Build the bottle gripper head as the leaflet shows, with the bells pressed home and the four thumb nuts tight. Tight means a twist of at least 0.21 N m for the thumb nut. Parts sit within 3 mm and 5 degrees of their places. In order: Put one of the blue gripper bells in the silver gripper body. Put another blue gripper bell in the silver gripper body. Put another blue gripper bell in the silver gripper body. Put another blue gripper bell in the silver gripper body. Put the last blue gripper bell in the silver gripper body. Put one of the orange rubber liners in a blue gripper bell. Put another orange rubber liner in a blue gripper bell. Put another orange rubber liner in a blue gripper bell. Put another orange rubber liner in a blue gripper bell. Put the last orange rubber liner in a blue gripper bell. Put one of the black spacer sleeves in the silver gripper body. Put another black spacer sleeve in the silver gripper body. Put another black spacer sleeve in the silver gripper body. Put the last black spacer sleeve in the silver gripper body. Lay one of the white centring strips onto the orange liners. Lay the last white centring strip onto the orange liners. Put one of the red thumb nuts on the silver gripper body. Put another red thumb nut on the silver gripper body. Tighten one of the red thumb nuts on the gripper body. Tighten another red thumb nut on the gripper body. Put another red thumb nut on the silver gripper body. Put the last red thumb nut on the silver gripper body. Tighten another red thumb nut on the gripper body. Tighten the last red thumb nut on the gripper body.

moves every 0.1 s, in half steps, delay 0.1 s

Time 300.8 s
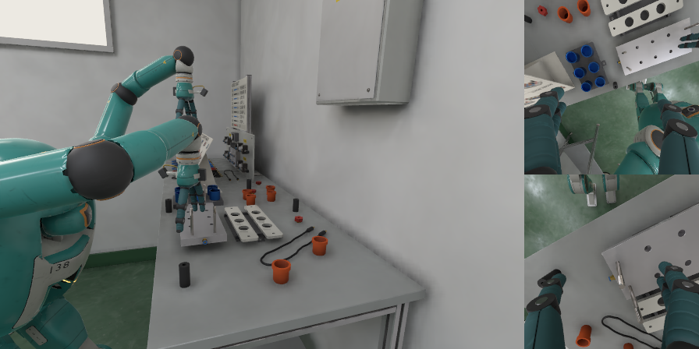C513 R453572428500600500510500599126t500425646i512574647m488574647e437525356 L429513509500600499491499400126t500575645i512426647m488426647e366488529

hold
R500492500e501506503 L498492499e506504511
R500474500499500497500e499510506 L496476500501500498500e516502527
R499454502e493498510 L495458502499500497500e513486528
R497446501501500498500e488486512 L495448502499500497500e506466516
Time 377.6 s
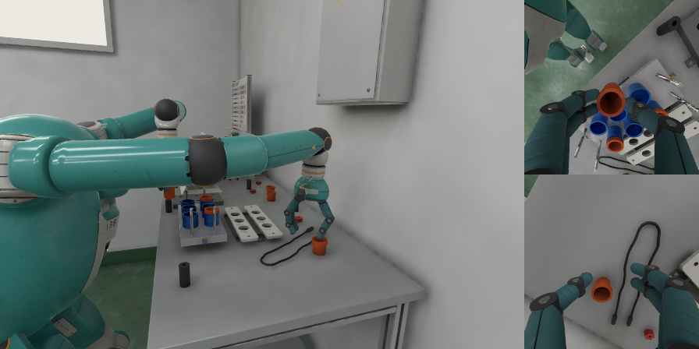C513 R532577419497600501411497546054t500464646i512534647m488535647e474523374 L426560466499600496546504589033t500526646i512475647m488475647e407505540

B504502500
B515507500
B528513500
B534516500
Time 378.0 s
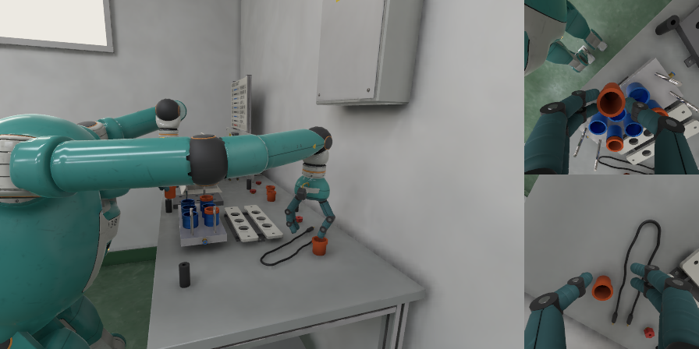C513 R533576420497600501411497546054t500464646i512534647m488535647e476523376 L427559467499600497546504589033t500526646i512475647m488475647e410505542

L507502507 B530514500
B517508500
hold
hold
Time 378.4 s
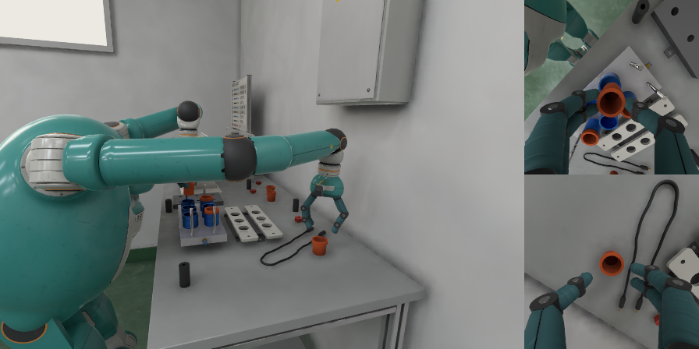C513 R545578431496600500411496546054t500464646i512534647m488535647e486523385 L439560479498600496546505589033t500526646i512475647m488475647e419505551

hold
hold
hold
hold
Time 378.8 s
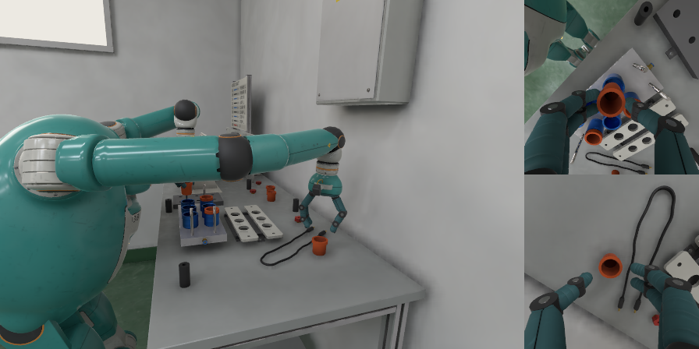C513 R543577430497600501411497546054t500464646i512534647m488535647e486523385 L438560477498600496546504589033t500526646i512475647m488475647e419505551

hold
hold
hold
R501514501 L501512501
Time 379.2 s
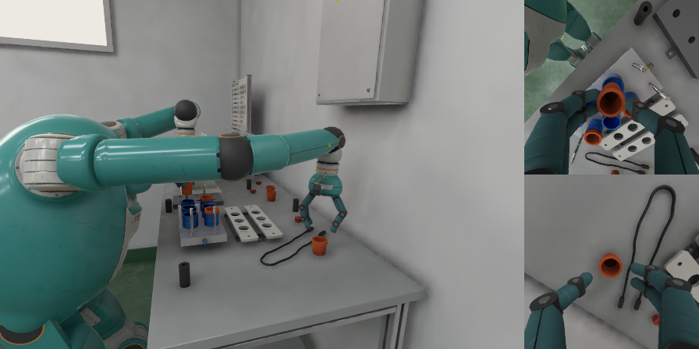C513 R543577430497600501411497546054t500464646i512534647m488535647e486523385 L438560477498600496546504589033t500526646i512475647m488475647e419505551

R503528500 L501522501
R503534500 L500528500
R503532500 L500530500
R501534501 L500530500
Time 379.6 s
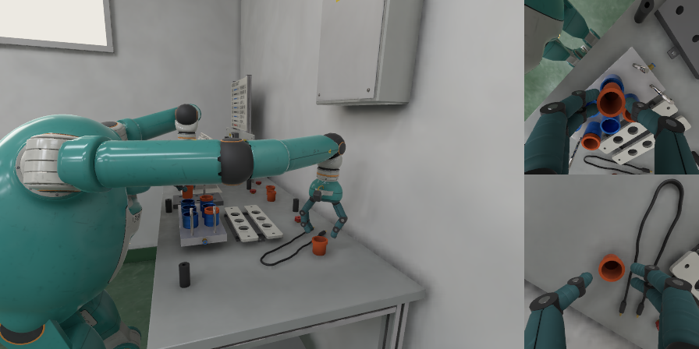C513 R544582430497600501411497546054t500464646i512534647m488535647e486526385 L438564477498600496546504589033t500526646i512475647m488475647e419507551

R499534501 L500530500
R500522500 L500530500
Rt500505500i500495500m500496500 L500528500
R500500500t500511500i500494500m500489500 L499516501
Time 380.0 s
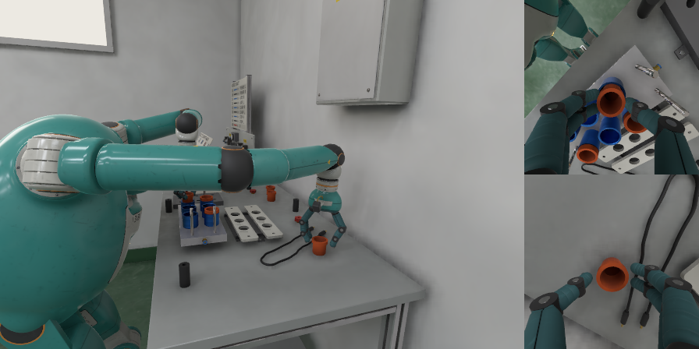C513 R544588430497600501411497546054t500464646i512534647m488535647e486529385 L438570477498600496546504589033t500526646i512475647m488475647e421511552

Rt500506500
Rt500506499i500493499m500494499 L500500500
Rt500506498i500495499m500497499
Rt500516495i500489497m500490497
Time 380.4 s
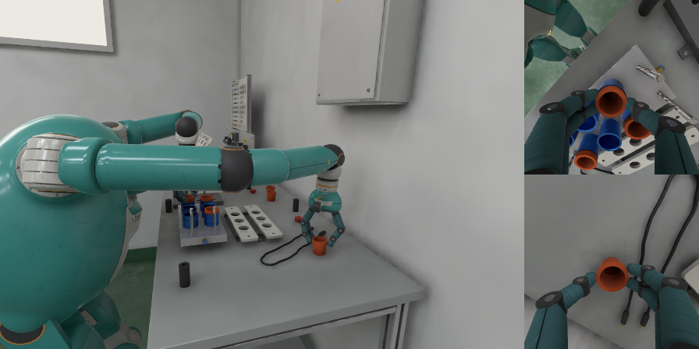C513 R544588430497600501411497546039t500471646i512528647m488527647e486529385 L438573477498600496546504589036t500527646i512474647m488474647e421512552

Rt500523492i500484495m500485495 Lm500502499
Rt500516495i500488497m500488497 Lt500494499i500506499m500503499
Ri500488497m500488497 Lt500492499m500504499
Rt500507498i500491498m500492498 Lt500494499i500505499m500503499
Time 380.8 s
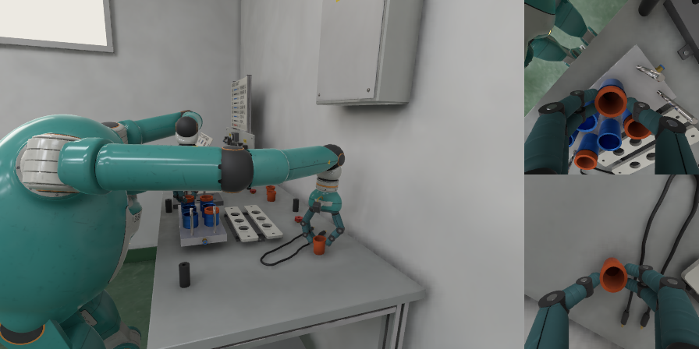C513 R544588430497600501411497546029t500478644i512525646m488524646e486529385 L438573477498600496546504589037t500528646i512473647m488474647e421512552

Rt500504499i500495499m500496499 Lt500498500i500502500m500501500
Rt500502500i500498500m500499500 L500500500500502500500t500501500i500499500m500499500
Rt500501500i500499500m500500501 Lt500502500i500498500m500498500
Rt500499500i500501500m500501500 L500500500500500500500t500503500i500497500m500497500
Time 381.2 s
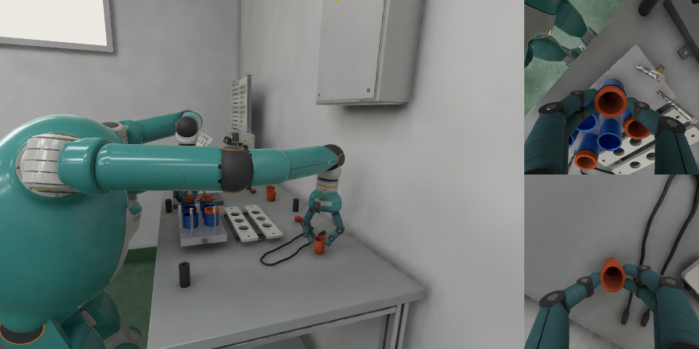C513 R544588430497600501411497546028t500478645i512523646m488522646e486529385 L438573477498600496546504589039t500529647i512472648m488473647e421512552

Rm500501500 L500500500500498500500t500504500i500496500m500496500
R499494501 L500496500t500504499i500496499m500496500
R489472502t500503500i500497500m500498500 L503470503i500498499
R474446504t500505499i500495499m500496499 L508442512i500499499
